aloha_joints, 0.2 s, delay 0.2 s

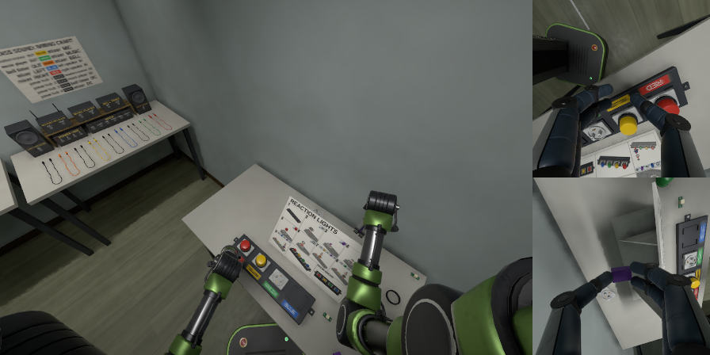R joints 25 4 112 -16 -86 -153, 456 -423 275, -7 9 -99, -56 82 12, 22, tips 0 -19 144, 12 20 146, -12 20 146. L joints -26 -19 108 -26 -58 -138, 383 119 132, -1 0 -100, 99 16 -1, 24, tips 0 21 146, 12 -19 146, -12 -20 147. Torso joints 841. Base. Camera 111 -6 1025, 66 -4 -75, -6 -100 0
[-0.450, -0.323, 1.889, -0.445, -1.014, -2.406, 0.19, 0.000, 0.021, 0.146, 0.012, -0.019, 0.146, -0.012, -0.020, 0.147, 0.438, 0.066, 1.952, -0.287, -1.509, -2.671, 0.18, 0.000, -0.019, 0.144, 0.012, 0.020, 0.146, -0.012, 0.020, 0.146, 0.841, 0.000, 0.000, 0.000]

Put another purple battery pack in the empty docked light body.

[-0.450, -0.324, 1.890, -0.445, -1.014, -2.406, 0.19, 0.000, 0.022, 0.145, 0.012, -0.020, 0.146, -0.012, -0.020, 0.146, 0.267, -0.021, 2.163, -0.339, -1.657, -2.612, 0.06, 0.000, -0.009, 0.140, 0.012, 0.010, 0.143, -0.012, 0.010, 0.143, 0.841, 0.000, 0.000, 0.000]
